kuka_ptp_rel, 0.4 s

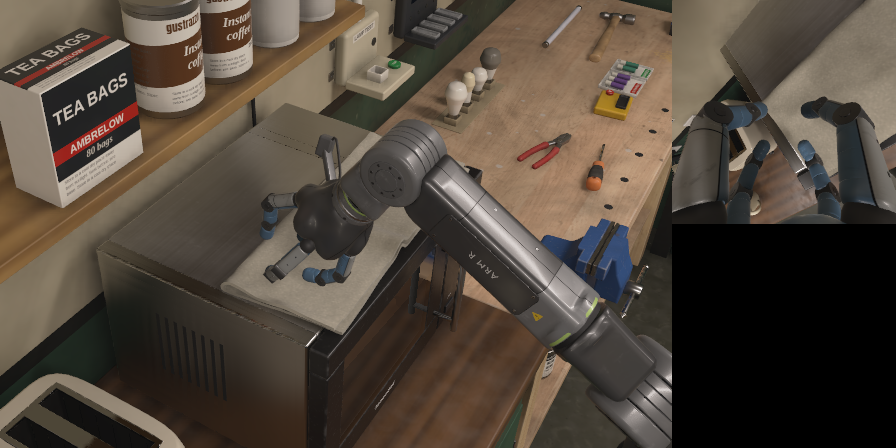R joints -40 40 -107 65 -137 -83 -4, 526 -209 373, 39 -46 -80, -61 52 -60, 58, tips 0 -37 147, 37 0 146, 0 37 147, -37 0 147. Camera 702 626 1093, -21 -76 -62, -97 25 3

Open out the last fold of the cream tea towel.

PTP_REL {A1 18.66, A2 -4.70, A3 13.41, A4 -11.29, A5 8.00, A6 -13.13, A7 3.56}
GRIP(59.7)
SET_thumb({thumb_x 0.0, thumb_y -1.6, thumb_z 0.0})
SET_middle({middle_x 0.0, middle_y 1.2, middle_z 0.1})
SET_ring({ring_x -1.4, ring_y 0.0, ring_z 0.1})
